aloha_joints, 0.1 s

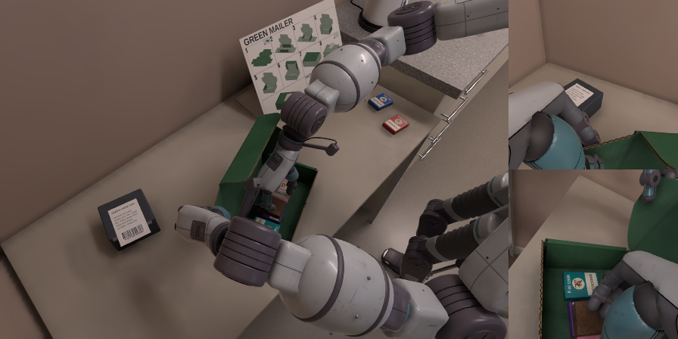R joints 70 -7 -88 76 58 -60 15, 496 399 866, -14 -12 -98, 32 93 -16, 45, tips 21 25 153, 29 92 155, 6 90 154. L joints 12 31 37 102 54 -84 21, 554 591 988, 20 -55 -82, -87 -47 11, 0, tips 21 -47 153, 30 -64 154, 5 -68 154. Torso joints 554. Base. Camera 284 819 1628, 34 -48 -81, -81 -59 0
[0.203, 0.548, 0.642, 1.788, 0.945, -1.468, 0.375, 0.00, 0.021, -0.047, 0.153, 0.030, -0.064, 0.154, 0.005, -0.068, 0.154, 1.228, -0.114, -1.540, 1.334, 1.013, -1.047, 0.258, 0.38, 0.021, 0.025, 0.153, 0.029, 0.092, 0.155, 0.006, 0.090, 0.154, 0.554, 0.000, 0.000, 0.000]

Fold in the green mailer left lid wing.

[0.173, 0.485, 0.660, 1.901, 0.796, -1.454, 0.542, 0.00, 0.023, -0.059, 0.148, 0.030, -0.055, 0.150, 0.006, -0.063, 0.152, 1.225, -0.122, -1.542, 1.310, 1.030, -1.051, 0.240, 0.47, 0.021, 0.025, 0.153, 0.029, 0.092, 0.155, 0.005, 0.110, 0.158, 0.553, 0.000, 0.000, 0.000]
